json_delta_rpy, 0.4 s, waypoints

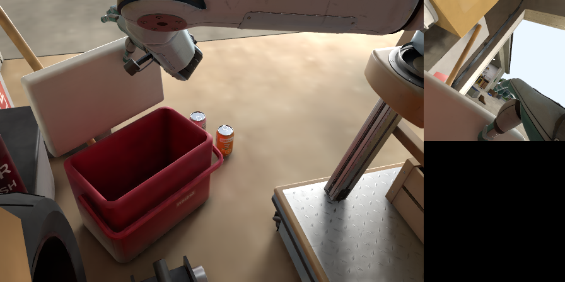R 753 -572 521, 39 -68 -61, 31 -53 79, 94, tips 15 -9 124, 21 100 125, 4 100 126, -13 101 121, -27 99 105. Camera 766 324 988, -22 -69 -69, -96 26 4

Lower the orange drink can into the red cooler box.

{"arm": {"position": {"x": -37.5, "y": 38.9, "z": -12.7}, "rotation": {"roll": 2.1, "pitch": 0.1, "yaw": -1.5}, "grip": 0.82, "thumb": {"thumb_x": 0.0, "thumb_y": 9.1, "thumb_z": 1.7}, "index": {"index_x": 0.0, "index_y": -5.5, "index_z": 1.0}, "middle": {"middle_x": 0.0, "middle_y": -2.3, "middle_z": 0.0}, "ring": {"ring_x": 0.0, "ring_y": -3.0, "ring_z": 0.0}, "little": {"little_x": 0.0, "little_y": -1.0, "little_z": 0.0}}}
